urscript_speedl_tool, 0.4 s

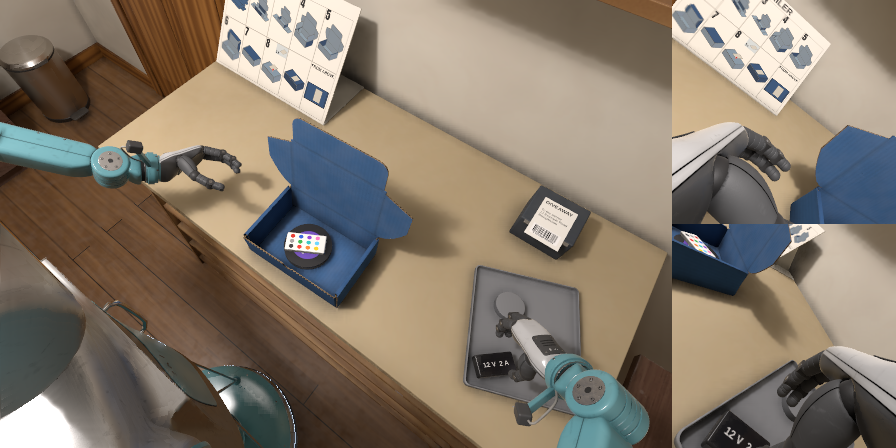R 317 736 148, -1 100 1, -6 -1 100, 56, tips 15 11 124, 21 82 125, 4 82 125. L -231 704 514, 91 25 -35, -27 -30 -92, 62, tips 15 -8 124, 21 -85 125, 4 -85 126. Base. Camera 833, 1 87 49, 100 -1 0

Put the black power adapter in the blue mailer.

speedl(in_tool([-0.004, -0.003, 0.007, 0.00, 0.00, 0.00]), a=5) # right
rq_move(100) # right
set_thumb([0.000, -0.005, 0.000]) # right
set_index([0.000, 0.005, 0.000]) # right
set_middle([0.000, 0.006, 0.000]) # right
speedl(in_tool([0.000, 0.000, 0.000, 0.00, 0.00, 0.00]), a=5) # left
rq_move(89) # left
set_thumb([0.000, 0.000, 0.000]) # left
set_index([0.000, 0.000, 0.000]) # left
set_middle([0.000, 0.000, 0.000]) # left
set_base([0.000, 0.000, 0.000])
